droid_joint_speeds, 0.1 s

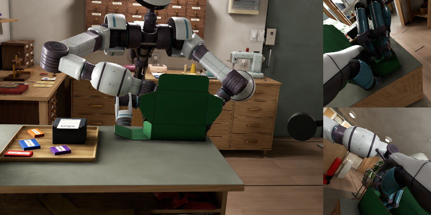R joints 105 43 -103 116 -34 -25 110, 692 96 952, 43 57 -70, 42 56 72, 0, tips 22 54 150, 30 71 155, 6 70 154. L joints 82 30 -47 81 89 -88 -61, 762 94 886, 0 0 -100, 18 98 0, 4, tips 21 -47 152, 30 -72 153, 6 -71 154. Torso joints 436. Base. Camera 2173 -510 1361, -93 27 -24, 27 96 6

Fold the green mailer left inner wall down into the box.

[0.00, 0.00, 0.00, 0.00, 0.00, 0.00, 0.00, 0.69, 0.000, 0.000, 0.000, 0.000, 0.000, 0.000, 0.000, 0.000, 0.000, 0.00, 0.00, 0.00, 0.00, 0.00, 0.00, 0.00, 1.00, 0.000, 0.000, 0.000, 0.000, 0.000, 0.000, 0.000, 0.000, 0.000, 0.000, 0.000, 0.000, 0.00]
